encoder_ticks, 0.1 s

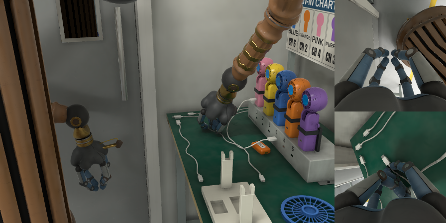R joints 4 90 -141 89 38 -5 -120, 636 167 819, 13 57 -81, -19 -79 -58, 0, tips 0 35 115, 12 0 179, 0 -7 140, -12 0 179. L joints -34 -54 11 127 5 -66 137, 205 281 670, 16 0 -99, 34 -94 6, 16, tips 0 18 179, 18 0 178, 0 -18 179, -17 0 178. Torso joints 423. Base. Camera -193 -755 1386, 52 76 -38, 81 -58 -4
2095,3077,439,3063,2476,1990,683,0,0,35,115,12,0,179,0,-7,140,-12,0,179,1656,1436,2175,3493,2107,1301,3602,16,0,18,179,18,0,178,0,-18,179,-17,0,178,423,0,0,2048

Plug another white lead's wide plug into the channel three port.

2087,3073,437,3052,2478,1993,686,0,0,34,119,12,0,178,0,-14,129,-12,0,179,1656,1436,2175,3493,2107,1301,3602,16,0,17,178,18,0,179,0,-18,179,-18,0,178,423,0,0,2048
